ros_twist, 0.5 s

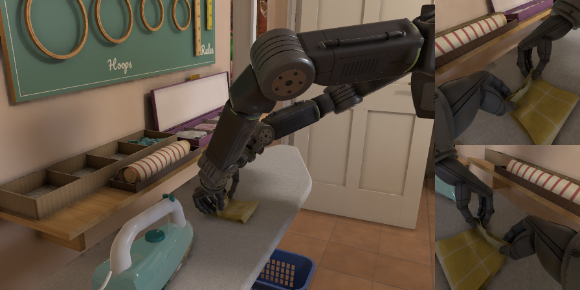R 551 155 906, -22 36 -91, 90 44 -4, 4, tips 12 31 105, 18 47 105, 4 48 105, -10 47 102, -24 48 92. L 537 233 907, -17 -38 -91, -96 27 7, 6, tips 13 -30 104, 18 -48 105, 4 -49 105, -10 -48 102, -23 -49 92. Base. Camera 79 1016 1366, 48 -82 -30, -86 -50 0

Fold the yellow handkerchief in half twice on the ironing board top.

right_twist: {linear: {x: 0.031, y: -0.001, z: -0.001}, angular: {x: 0.00, y: 0.00, z: 0.00}}
right_gripper: {position: 0.022}
right_thumb: {thumb_x: 0.000, thumb_y: -0.008, thumb_z: 0.000}
right_index: {index_x: 0.001, index_y: 0.009, index_z: 0.000}
right_middle: {middle_x: 0.000, middle_y: 0.006, middle_z: 0.000}
right_ring: {ring_x: 0.000, ring_y: 0.011, ring_z: 0.000}
right_little: {little_x: -0.001, little_y: 0.015, little_z: 0.000}
left_twist: {linear: {x: 0.032, y: -0.003, z: -0.002}, angular: {x: 0.00, y: 0.00, z: 0.00}}
left_gripper: {position: 0.022}
left_thumb: {thumb_x: 0.001, thumb_y: 0.004, thumb_z: 0.000}
left_index: {index_x: 0.001, index_y: -0.006, index_z: 0.000}
left_middle: {middle_x: 0.000, middle_y: -0.004, middle_z: 0.000}
left_ring: {ring_x: 0.000, ring_y: -0.010, ring_z: 0.000}
left_little: {little_x: 0.001, little_y: -0.010, little_z: 0.000}
cmd_vel: {linear: {x: 0.000, y: 0.000}, angular: {z: 0.000}}
